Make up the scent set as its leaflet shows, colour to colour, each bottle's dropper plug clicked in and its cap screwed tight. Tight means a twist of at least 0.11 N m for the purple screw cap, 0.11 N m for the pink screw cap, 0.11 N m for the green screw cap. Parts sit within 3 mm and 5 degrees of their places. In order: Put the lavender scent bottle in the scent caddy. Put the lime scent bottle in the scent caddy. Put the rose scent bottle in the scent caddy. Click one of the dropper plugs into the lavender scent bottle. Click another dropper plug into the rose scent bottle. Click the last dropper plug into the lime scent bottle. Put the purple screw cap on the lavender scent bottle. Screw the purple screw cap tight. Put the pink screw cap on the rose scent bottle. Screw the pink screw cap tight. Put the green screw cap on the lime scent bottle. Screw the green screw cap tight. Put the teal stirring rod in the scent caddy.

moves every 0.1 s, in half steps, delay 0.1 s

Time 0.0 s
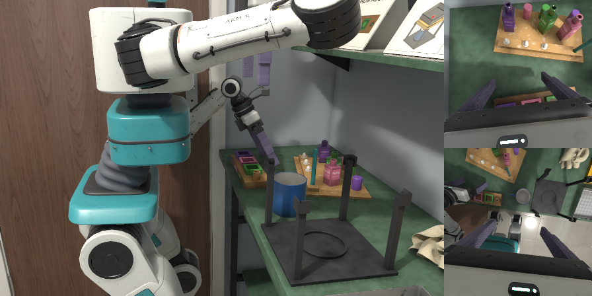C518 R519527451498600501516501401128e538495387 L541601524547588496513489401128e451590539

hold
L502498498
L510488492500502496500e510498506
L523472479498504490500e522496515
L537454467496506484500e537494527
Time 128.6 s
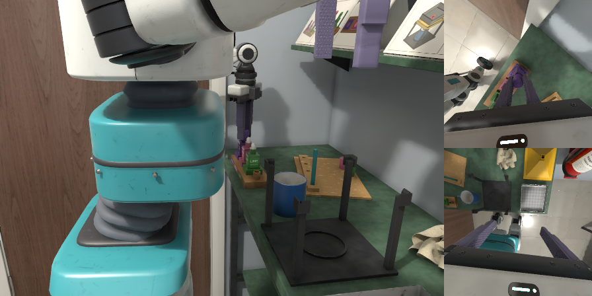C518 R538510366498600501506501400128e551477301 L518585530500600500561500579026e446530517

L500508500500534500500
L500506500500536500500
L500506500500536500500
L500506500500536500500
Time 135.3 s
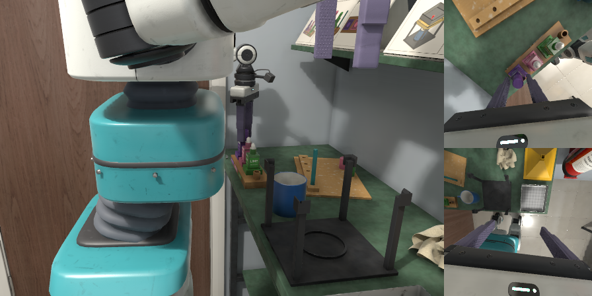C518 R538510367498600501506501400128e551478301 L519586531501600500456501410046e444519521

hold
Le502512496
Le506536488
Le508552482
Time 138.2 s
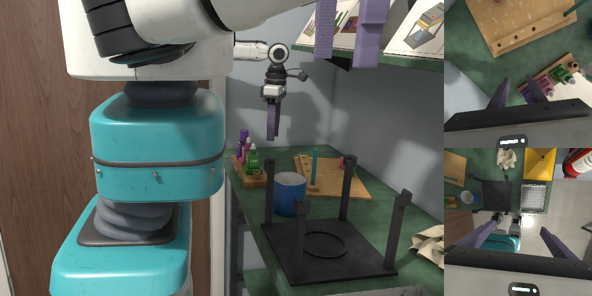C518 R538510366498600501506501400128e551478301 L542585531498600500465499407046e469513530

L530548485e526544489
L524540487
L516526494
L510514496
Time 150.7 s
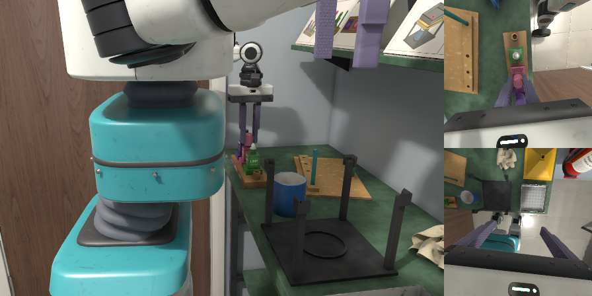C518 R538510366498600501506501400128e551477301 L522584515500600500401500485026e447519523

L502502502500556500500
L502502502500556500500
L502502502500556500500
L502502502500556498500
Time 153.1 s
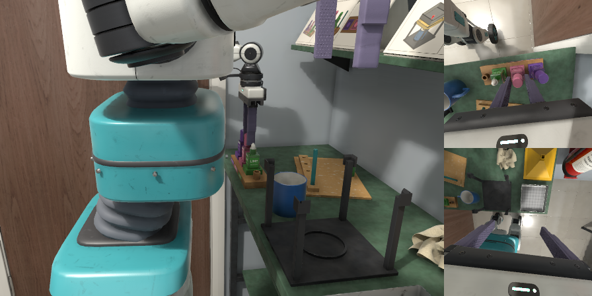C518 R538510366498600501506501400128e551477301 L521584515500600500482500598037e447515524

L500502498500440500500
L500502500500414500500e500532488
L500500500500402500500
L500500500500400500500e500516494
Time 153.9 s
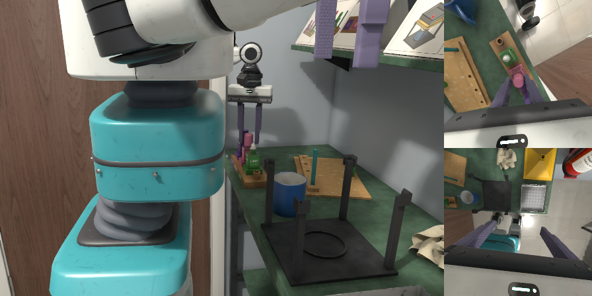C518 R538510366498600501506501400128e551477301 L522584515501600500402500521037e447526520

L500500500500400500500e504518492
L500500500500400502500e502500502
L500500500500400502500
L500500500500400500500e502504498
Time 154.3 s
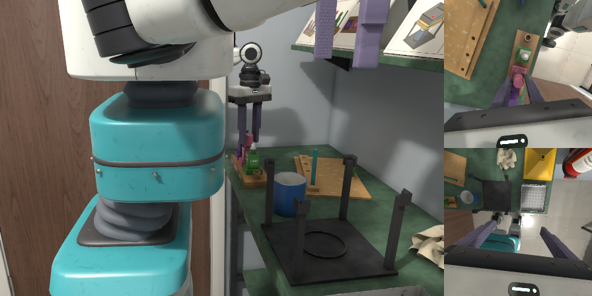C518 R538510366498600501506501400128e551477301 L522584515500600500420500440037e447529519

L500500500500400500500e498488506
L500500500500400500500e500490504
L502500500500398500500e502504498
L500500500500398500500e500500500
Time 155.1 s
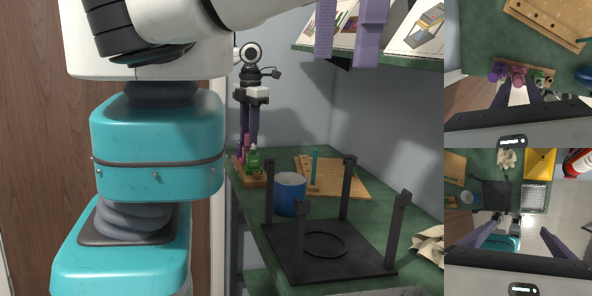C518 R538510367498600501506501400128e551477301 L522584515500600500556501417037e447529519

L500502500500400500500e500498502
L500500500500400500500
L500500500498400500500e500502500
L500500500500400500500e498498500
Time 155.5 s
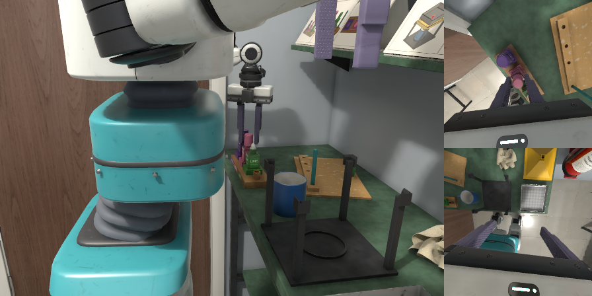C518 R538510366498600501506501400128e551478301 L521584515500600500598500479037e448529518

L500500500500400500500e498498500
L500500498500400498500e498498500
L500500500500400500500
L500500500500404500500
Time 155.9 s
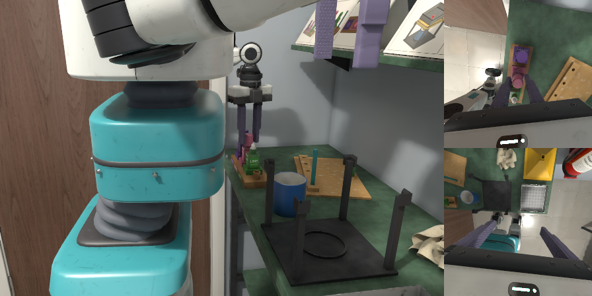C518 R538510366498600501506501400128e551478301 L521584515500600500585500552037e447529519

L500500500500428500500
L500500500500456500500e502510494
L500500500500478500500
hold
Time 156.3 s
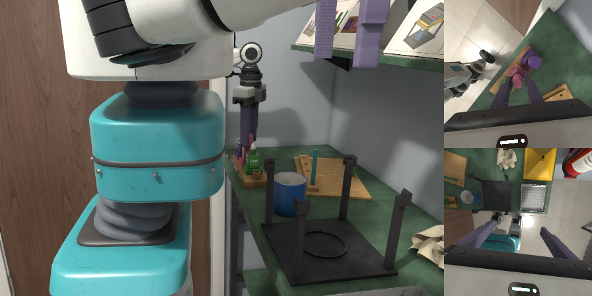C518 R538510367498600501506501400128e551477301 L521584515500600500552500585037e448533517

hold
L500500500500502500482
hold
hold
hold
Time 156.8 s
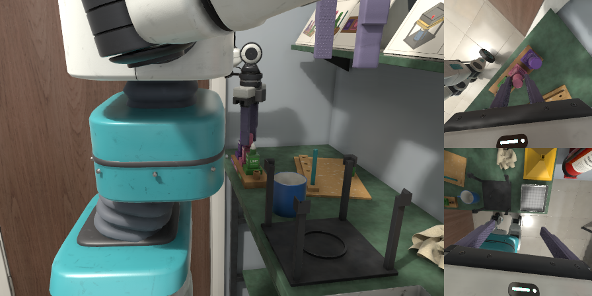C518 R538510367498600501506501400128e551477301 L521584515500600499552500586037e448533517

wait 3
L500500500500500500492
hold
hold
L500500500500502500500
L500502500500510500500
L500504500500522500500
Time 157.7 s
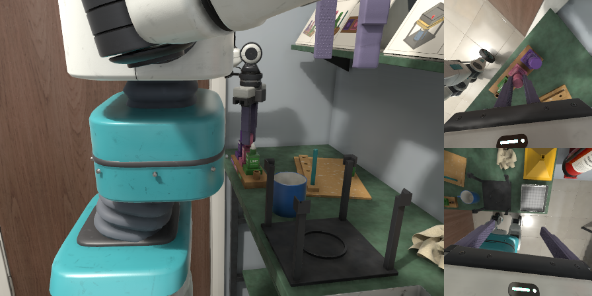C518 R538510366498600501506501400128e551477301 L521584515500600499552500585026e448533517

L500506500500536500500
L500504500500546500500
L500504500500548500500
L500504500500548500500
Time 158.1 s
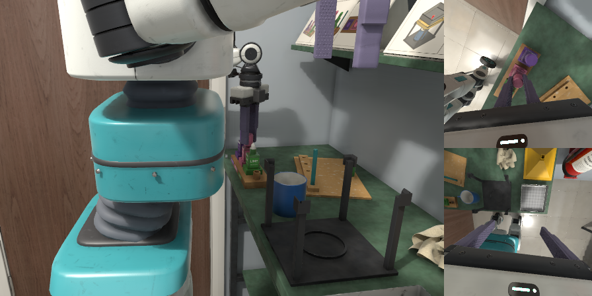C518 R538510366498600501506501400128e551477301 L521584515500600500571500570026e448531517

L500504500500548500500
L500504500500548500500
L500504500500548500500
L500504500500550500500
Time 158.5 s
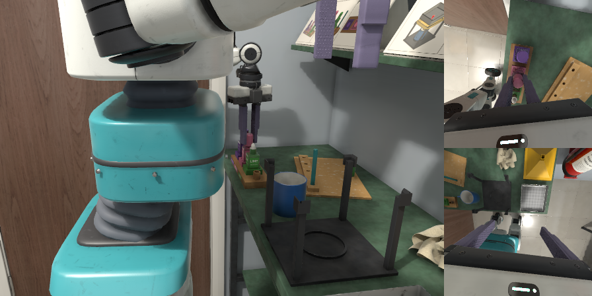C518 R538510366498600501506501400128e551477301 L521584515500600500591500540026e447529519

L500504500500550500500
L500504500500548500500
L502504500500548500500
L502504500500548502500
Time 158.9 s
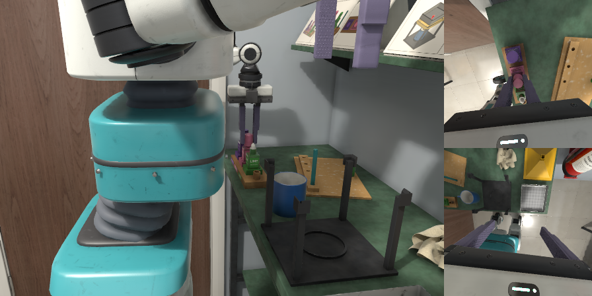C518 R538510366498600501506501400128e551477301 L521584515500600500600500509026e447526519

L500504500500548500500
L500504500500548500500
L500504500500548500500
L500504500500550500500
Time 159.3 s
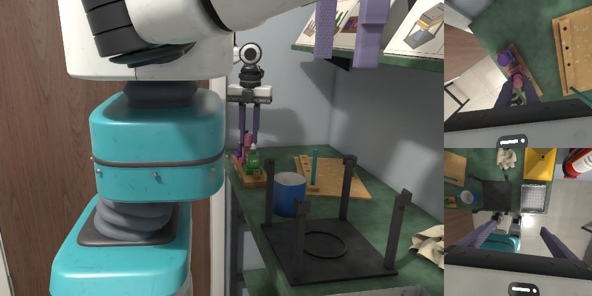C518 R538510366498600501506501400128e551477301 L521584515500600500595500469026e447524521

L500504500500550500500
L500504500500548500500
L500504502500548500500
L500504502500548500500
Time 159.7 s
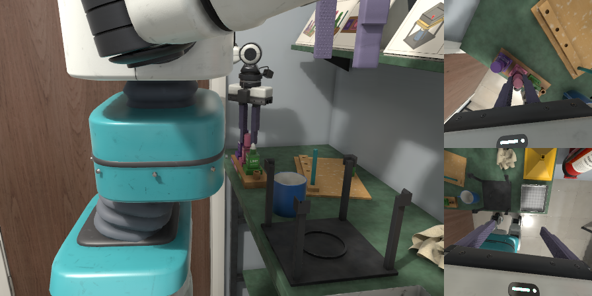C518 R538510366498600501506501400128e551477301 L521584515500600500578500437026e447522521

L502504500500548500500
L502504500500548500500
L500504500500548500500
L500504500500548500500
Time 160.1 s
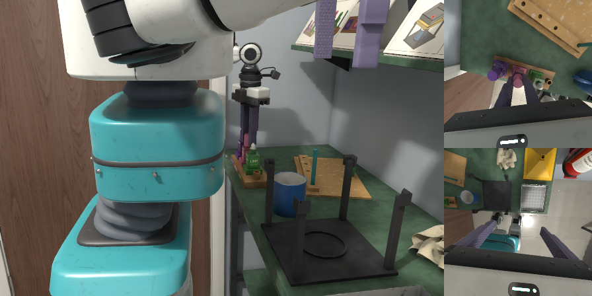C518 R538510366498600501506501400128e551477301 L521584515499600500550500414026e447521522

L500504500500550500500
L502504500500550500500
L502504500500548500500
L500504500500548500500
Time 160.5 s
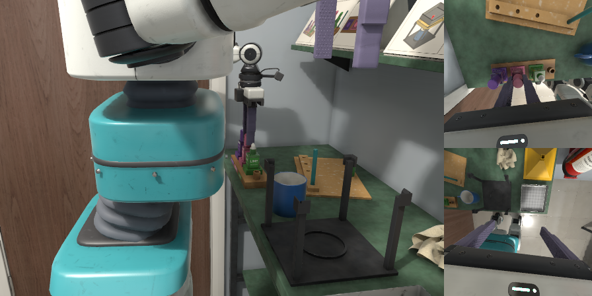C518 R538510366498600501506501400128e551477301 L522584515499600500516500401026e447519523

L500504502500548498500
L500504500500548498500
L502504500500548500500
L502504500500550500500
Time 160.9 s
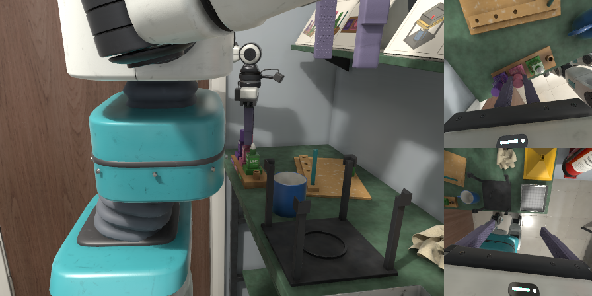C518 R538510366498600501506501400128e551477301 L522584515500600500480500402026e447518523

L502504500500550500500
L500504500500548498500
L500504500500548498500
L502504500500548500500
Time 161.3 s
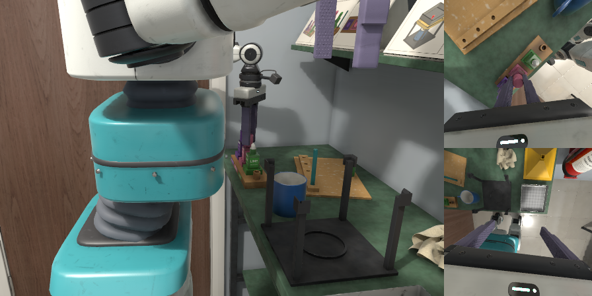C518 R538510366498600501506501400128e551477301 L522584515500600500446500416026e447517523

L502504500500548500500
L500504500500548498500
L500504500500548498500
L502504500500548500500
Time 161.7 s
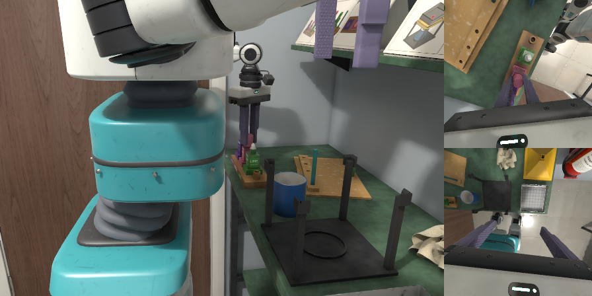C518 R538510366498600501506501400128e551477301 L522584515500600500420500440026e447516524

L502504500500550500500
L502504500500550498500
L500504500500548498500
L502504500500548500500
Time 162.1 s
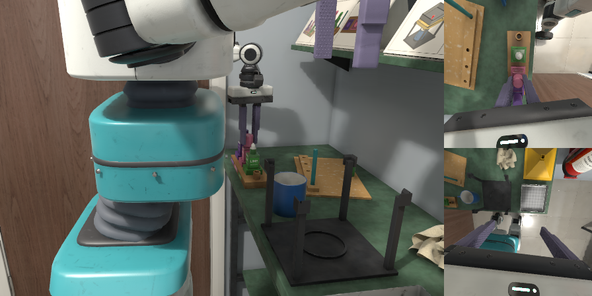C518 R538510366498600501506501400128e551477301 L522584515500600500404500473026e447515524

L502502500500548500500
L500504500500548498500
L500504500500548498500
L502504500500548500500
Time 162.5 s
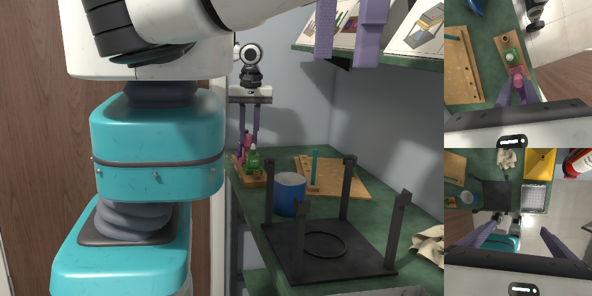C518 R538510366498600501506501400128e551477301 L522584514500600501400500509026e447514524

L502504500500550500500
L500504500500550498500
L500504500500548498500
L502504500500548500500
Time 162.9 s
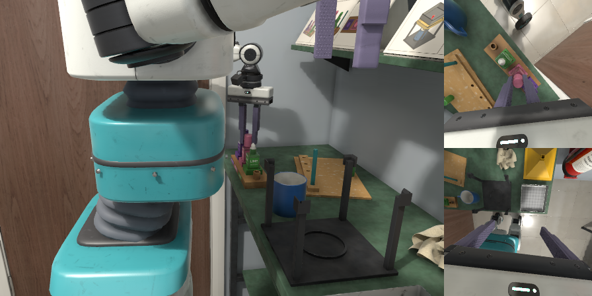C518 R538510366498600501506501400128e551477301 L522584514500600501410500544026e447513525

L502504500500548500500
L500504502498548500500
L500504502498548498500
L500504500500548498500
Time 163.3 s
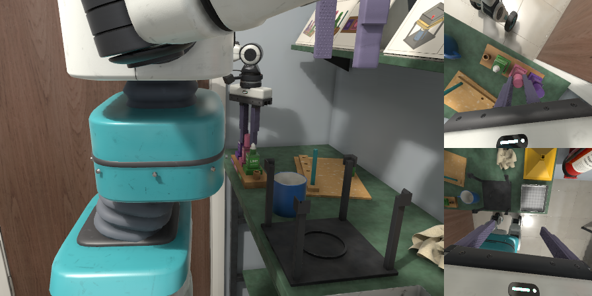C518 R538510366498600501506501400128e551477301 L522584514500600500432500573026e448512525

L502504500500548500500
L502504500500548500500
L500504500500548500500
L500504500500542498500
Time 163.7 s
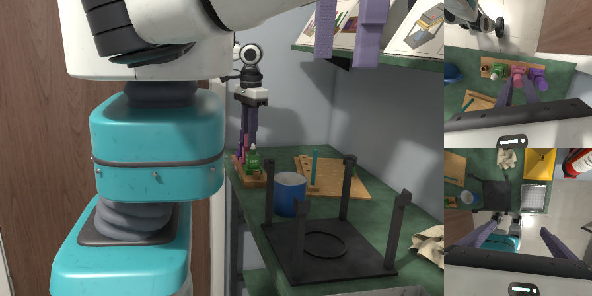C518 R538510366498600501506501400128e551477301 L521584514500600500458500591026e448511525

L500502500500528500500
L500502500500516500500
hold
hold
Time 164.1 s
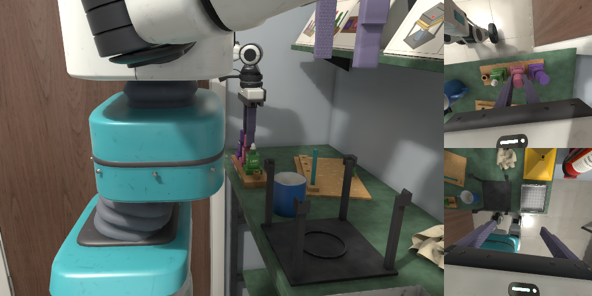C518 R538510366498600501506501400128e551477301 L521585514500600500483500598026e447511525

L502502502500500500515
L502500502500500500511e500508498
hold
L500500500500498500500
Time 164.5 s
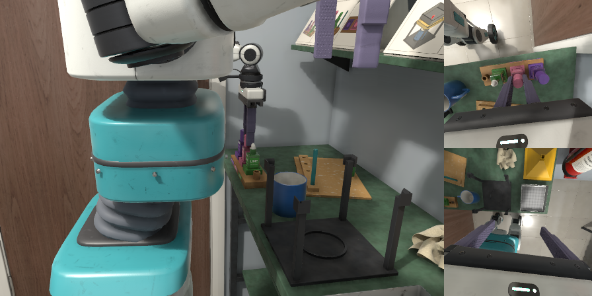C518 R538510366498600501506501400128e551477301 L521585514500600500484500599026e447512525

L500500500500486500500e498516496
L500502500500468500500e494534490
L500502500500440498500e493560478
L500500500500414500500
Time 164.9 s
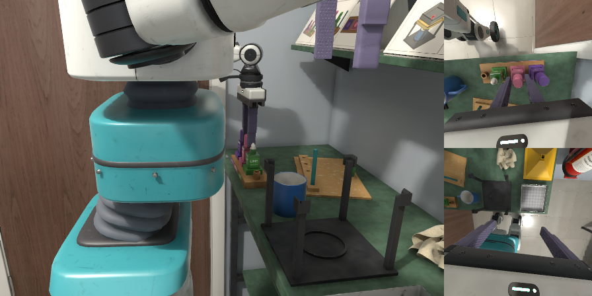C518 R538510366498600501506501400128e551478301 L521585514500600500473500596037e447516524

L500500498500402500500
L498500500500400500500
L500500500500400500500e500516494
L500500500500400500500
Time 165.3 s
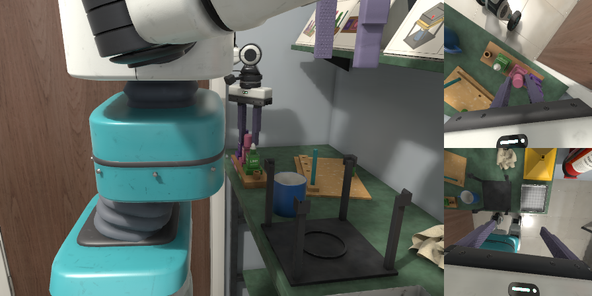C518 R538510366498600501506501400128e551477301 L522585514501600500417501556037e446524520

L500500500500400500500
L500500500500400500500
L500500500500400502500e504520492
L500500500500400502500e502500502
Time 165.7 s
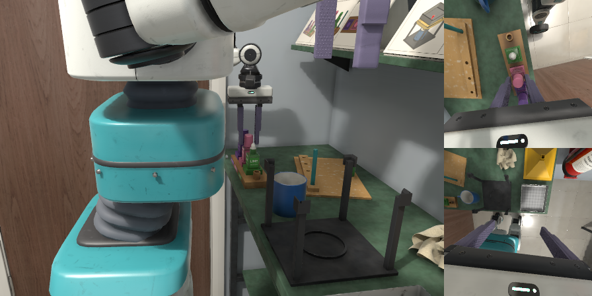C518 R538510366498600501506501400128e551478301 L522585515501600500401501484037e447529518

L500500500500400500500
L500500500500400500500e498494502
L500502500500400500500
L500500502500400500500e500502500
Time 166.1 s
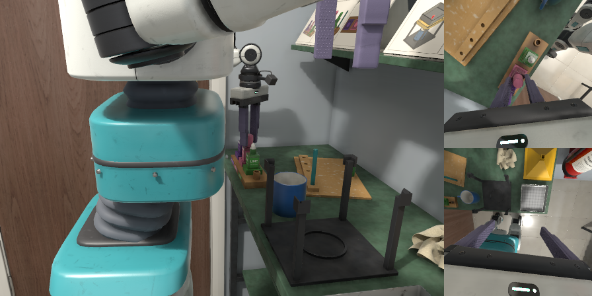C518 R538510367498600501506501400128e551477301 L522585515500600500440500420037e447530518

L502500500500398500500e500492506
L502498500500400500500e500490506
L500500500500400500500e500502498
L498500500500400500500e498498500
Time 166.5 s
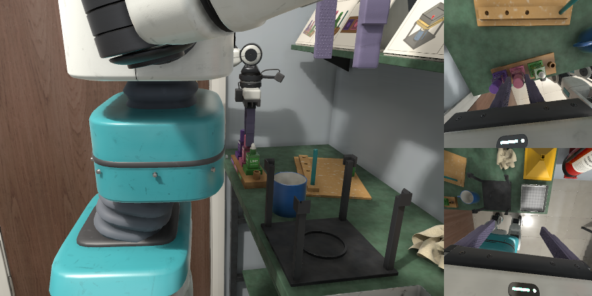C518 R538510366498600501506501400128e551477301 L522584515500600501512501401037e447529519

L500500500500400500500
L500500500500400500500e500496502
L502500498498400500500e500496502
L502500498500400500500e502506498
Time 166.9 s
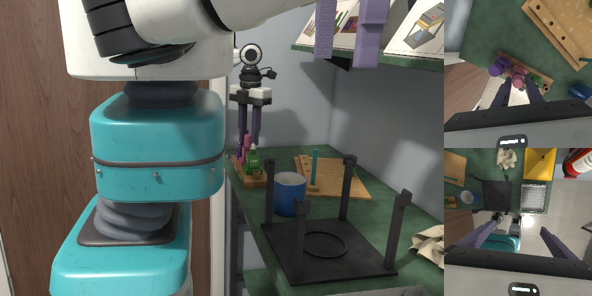C518 R538510367498600501506501400128e551477301 L521585515499600500577501436037e447529518

L500502498500398500500e500502500
L500500500500400500500
L500500502500400500500e498496502
L500500500500400498500e496496500
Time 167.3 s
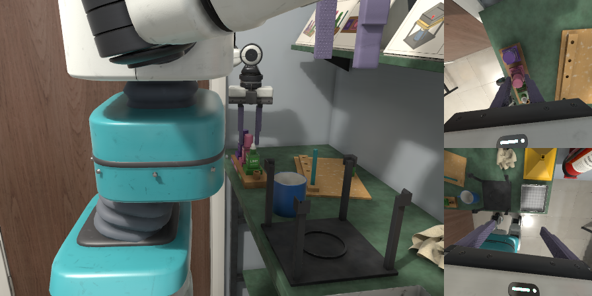C518 R538510366498600501506501400128e551478301 L521585515499600500600501498037e448530518

L498500500500400500500e498508494
L498500500500404500500e498502498
L500500502500428500500
L500498500500456500500
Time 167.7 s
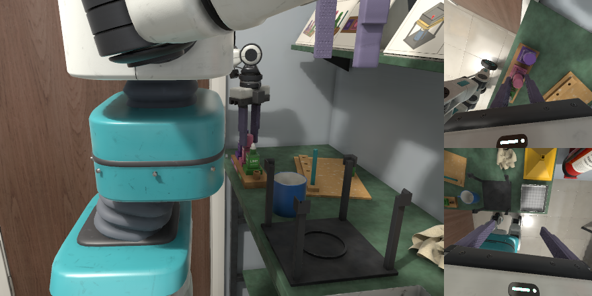C518 R538510367498600501506501400128e551477301 L521585515500600500568500573037e447530518

L500500500500478500500
L500500500
hold
L500500500500502500481
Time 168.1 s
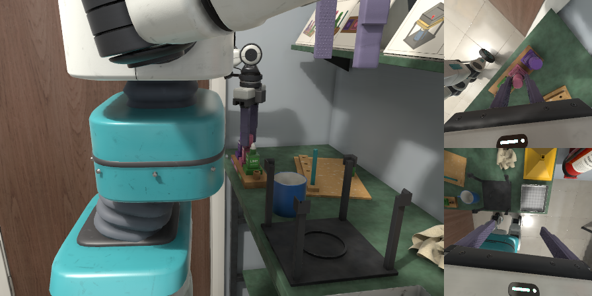C518 R538510366498600501506501400128e551477301 L521585515500600500551500586037e448531517

hold
hold
hold
hold
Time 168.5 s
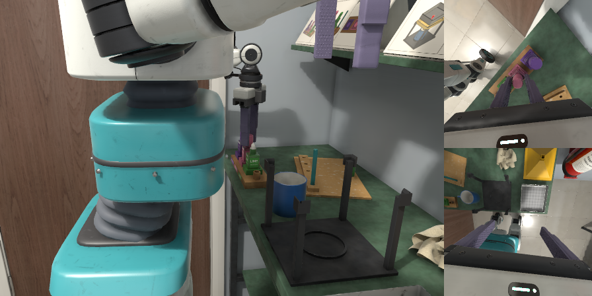C518 R538510367498600501506501400128e551477301 L521585515500600500552500586029e448531518

hold
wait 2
L500502500500502500500
L500504500500506500500
L500506500500516500500
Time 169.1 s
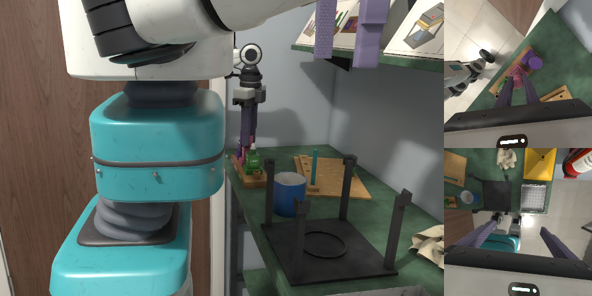C518 R538510366498600501506501400128e551477301 L521585515500600500553500585027e448531518

L500506500500528500500
L500506500500534500500
L500506500498536500500
L500506500498538500500
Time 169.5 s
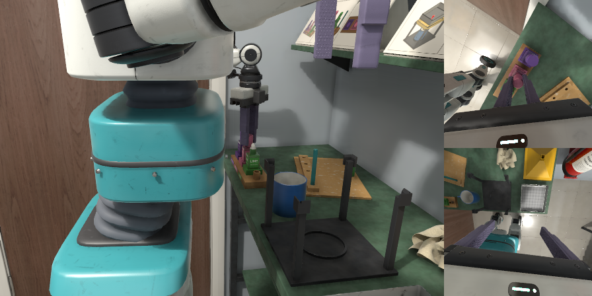C518 R538510366498600501506501400128e551477301 L521585515500600500569500572027e447530518

L500506500500538500500
L500506500500536500500
L500506500500536500500
L500506500500536500500
